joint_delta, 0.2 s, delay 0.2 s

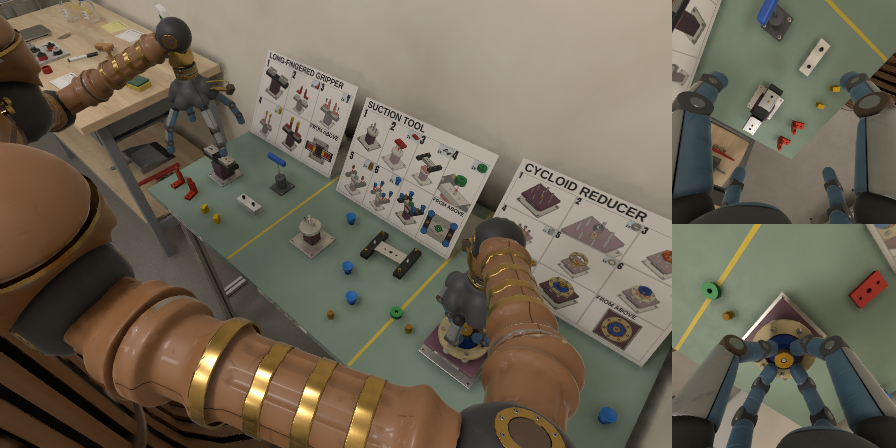R joints 65 92 -113 106 86 -67 123, 625 -407 97, 1 1 -100, 14 -99 -1, 33, tips 0 -26 179, 26 0 179, 0 26 179, -26 0 178. L joints -89 -62 99 133 74 -115 126, 449 446 214, 0 0 -100, 0 -100 0, 195, tips 0 110 179, 110 0 179, 0 -110 179, -110 0 179. Torso joints 422. Base. Camera 184 -621 900, 37 57 -73, 81 -59 -6

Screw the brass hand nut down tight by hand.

R493506489494510509062501t500500500i500500500m500500500r500500500 L502502496500496502498500 T503 B500500500
